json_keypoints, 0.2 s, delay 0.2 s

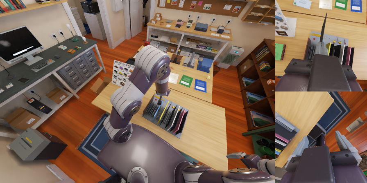R 255 -419 306, 1 -1 -100, -56 -83 0, 94. L 490 103 314, 62 4 -79, 5 -100 -1, 1. Base. Head 33 54. Camera 3 38 915, 50 32 -81, 54 -84 0
{"right": {"points": [254.1, -418.7, 426.1, 286.9, -372.1, 306.1, 223.2, -466.6, 306.1]}, "left": {"points": [416.1, 98.4, 408.5, 490.7, 92.4, 314.1, 489.7, 113.4, 314.3]}, "base": [0.0, 0.0, 0.000], "head": [0.573, 0.937]}

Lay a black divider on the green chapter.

{"right": {"points": [254.6, -418.5, 426.0, 287.4, -372.0, 305.9, 223.8, -466.6, 306.0]}, "left": {"points": [445.9, 202.6, 405.6, 536.4, 210.2, 326.5, 537.9, 229.2, 332.5]}, "base": [0.1, 0.0, 0.000]}
